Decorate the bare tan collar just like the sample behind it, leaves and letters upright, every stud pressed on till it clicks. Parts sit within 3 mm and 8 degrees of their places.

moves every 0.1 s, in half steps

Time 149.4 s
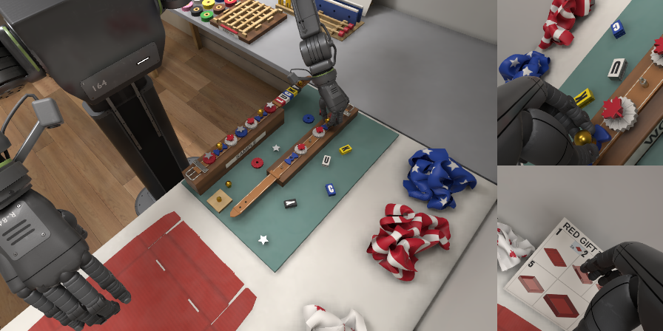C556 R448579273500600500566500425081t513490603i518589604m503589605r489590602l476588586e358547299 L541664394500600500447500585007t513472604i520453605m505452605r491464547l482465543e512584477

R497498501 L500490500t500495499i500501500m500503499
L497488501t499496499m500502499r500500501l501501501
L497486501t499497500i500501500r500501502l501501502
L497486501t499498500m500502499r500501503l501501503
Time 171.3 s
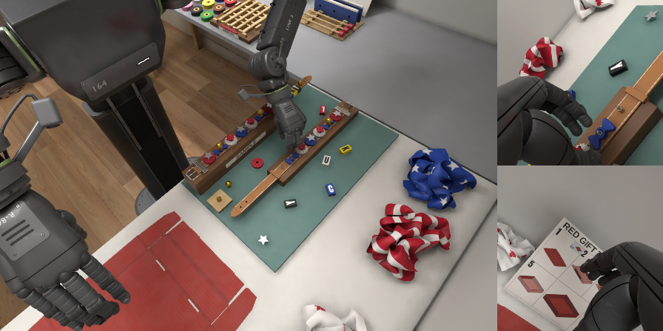C556 R448578273500600500566500425081t513490603i518589604m503589605r489590602l476588586e358547299 L507654370501600500451500587023t512479605i520443605m505443605r491466554l482466548e520585460

L384498450500542500500r500500502
L382500449499542502500
L384500450499542502500e509508405
L382502449499540502500e505508396
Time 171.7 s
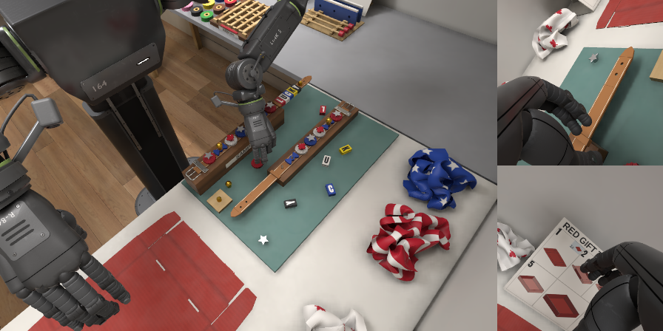C556 R448578273500600500566500425081t513490603i518589604m503589605r489590602l476588586e358547299 L488655361500600500474500596024t512479605i520442605m505442605r491466555l482466549e522587445

L388508452500538500500
L393516455500536500500
L413524463500530500500
L441532475499522502500
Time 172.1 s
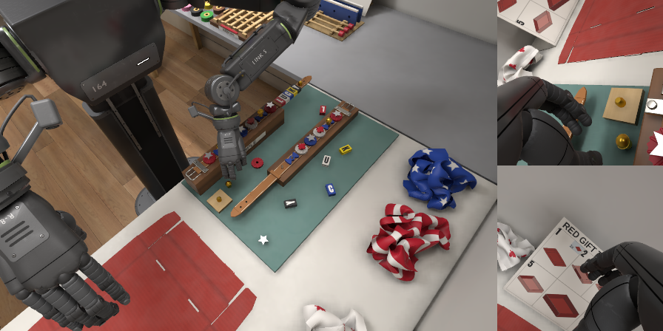C556 R448578272500600500566500425081t513490603i518589604m503589605r489590602l476588586e358547299 L471658353501600501494499600024t512479605i520442605m505442605r491466555l482466549e522590428

L468528488
L488518498
hold
hold
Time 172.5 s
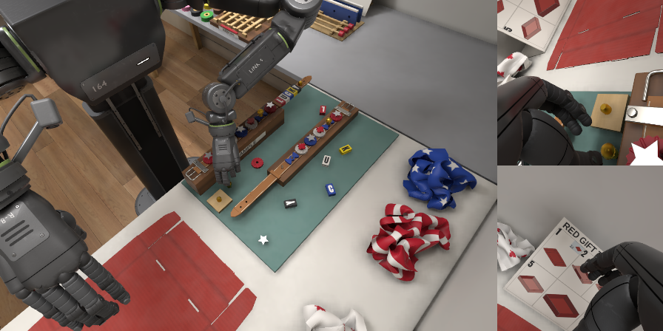C556 R448578273500600500566500425081t513490603i518589604m503589605r489590602l476588586e358547299 L468661352500600500497500600024t512479605i520442605m505442605r491466555l482466549e521593424

hold
hold
L502516501
L502534501
L501548503e494524494
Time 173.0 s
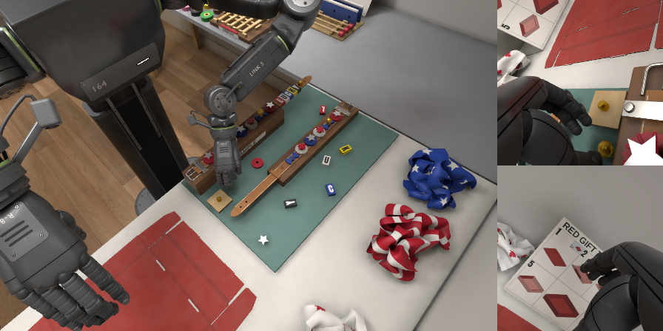C556 R448578273500600500566500425081t513490603i518589604m503589605r489590602l476588586e358547299 L469664352500600500497500600024t512479605i520442605m505442605r491466555l482466549e520594424

L500552504
L500544504
L499534502
L499518502
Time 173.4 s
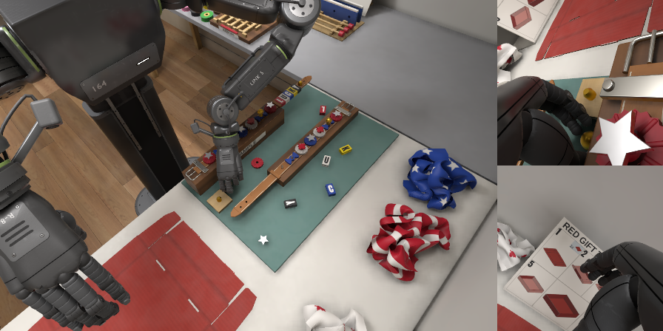C556 R448578273500600500566500425081t513490603i518589604m503589605r489590602l476588586e358546299 L469672352500600500497500600024t512479605i520442605m505442605r491466555l482466549e519599424

L499508502
hold
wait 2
Lt500494500i500504500m500505500l501501501
hold
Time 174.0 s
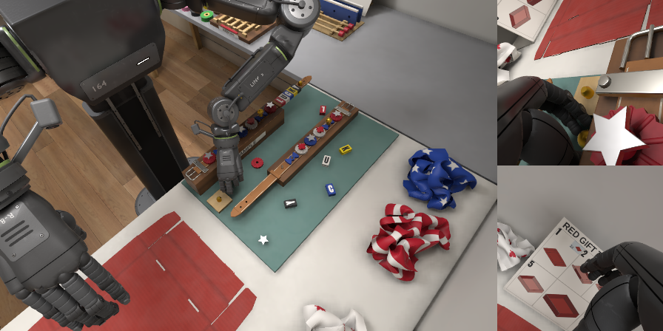C556 R448578273500600500566500425081t513490603i518589604m503589605r489590602l476588586e358546299 L469672352500600500497500600024t512479605i520442605m505442605r491466555l482466549e519599424

Lt500494500i500504500m500505500
Lt500494500i500505500m500505500
Lt500495500m500505500
Lt500494500i500505500m500506500
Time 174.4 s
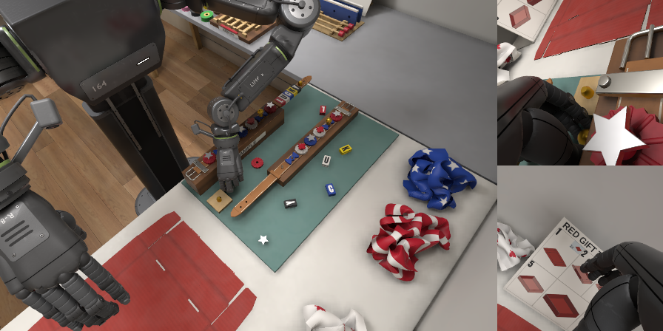C556 R448578273500600500566500425081t513490603i518589604m503589605r489590602l476588586e358546299 L469672352500600500497500600011t512472605i521448605m505449606r491466556l482467550e519599424

Lt500497499i499501500m500502499
Lt501492497i499502499m500503498r500500499l500500499
Lt501490497i499502499r500500497l500500498
Lt501490497i499504499m500505498
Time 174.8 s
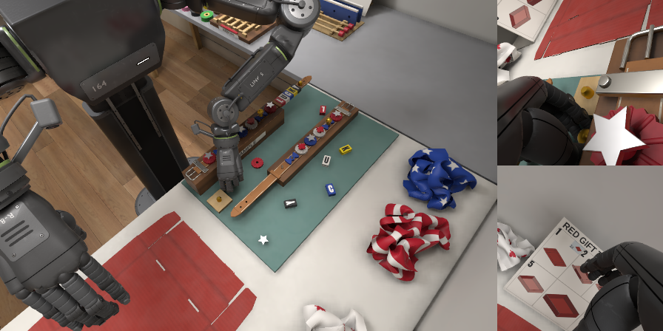C556 R448578273500600500566500425081t513490603i518589604m503589605r489590602l476588586e358546299 L469672352500600500497500600009t513471605i520448605m505449606r491466555l482467549e519599424

Li499505499l501500498
Lr500500498l501500498
L499496502
L501474503
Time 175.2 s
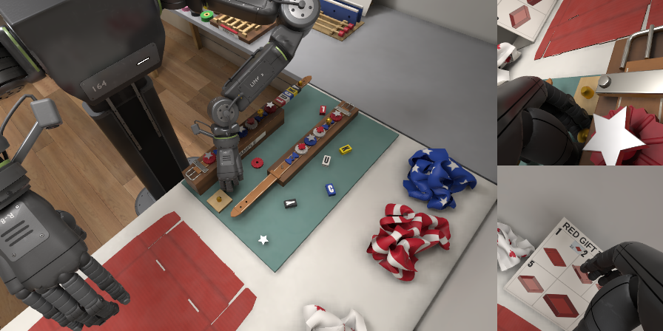C556 R448578273500600500566500425081t513490603i518589604m503589605r489590602l476588586e358546299 L469672352500600500497500600009t513471605i520448606m506449606r492466552l483467547e519599424

L509450505500498500500r500500498l500499498
L533424511500494500500
L559416520500488500500e519432553
L591428530500482500500e520434583
